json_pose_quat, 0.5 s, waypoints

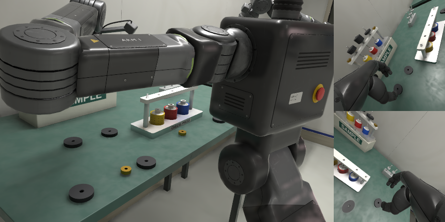R 391 -254 1133, 1 -1 -100, 94 33 0, 48, tips 15 15 125, 24 78 126, 6 79 125, -10 40 66, -22 40 59. L 332 337 1054, 0 -1 -100, -93 36 0, 49, tips 15 -15 124, 23 -79 126, 7 -79 126, -10 -40 66, -21 -39 60. Base. Camera -389 634 1272, 74 -58 -35, -59 -80 9
{"right": {"position": [0.391, -0.254, 1.133], "rotation": [0.005, 0.578, 0.816, -0.001], "gripper": 0.048, "thumb": [0.015, 0.015, 0.125], "index": [0.024, 0.078, 0.126], "middle": [0.006, 0.079, 0.125], "ring": [-0.010, 0.040, 0.066], "little": [-0.022, 0.040, 0.059]}, "left": {"position": [0.332, 0.337, 1.054], "rotation": [0.001, 0.566, -0.825, 0.003], "gripper": 0.049, "thumb": [0.015, -0.015, 0.124], "index": [0.023, -0.079, 0.126], "middle": [0.007, -0.079, 0.126], "ring": [-0.010, -0.040, 0.066], "little": [-0.021, -0.039, 0.060]}, "base": [0.000, 0.000, 0.000]}

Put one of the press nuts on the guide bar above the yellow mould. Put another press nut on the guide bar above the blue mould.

{"right": {"position": [0.392, -0.254, 1.133], "gripper": 0.049, "index": [0.024, 0.079, 0.126], "ring": [-0.010, 0.040, 0.065], "little": [-0.021, 0.039, 0.059]}, "left": {"position": [0.324, 0.376, 1.052], "rotation": [0.001, 0.537, -0.844, 0.003], "thumb": [0.015, -0.014, 0.124], "index": [0.023, -0.080, 0.126], "middle": [0.007, -0.079, 0.125]}}
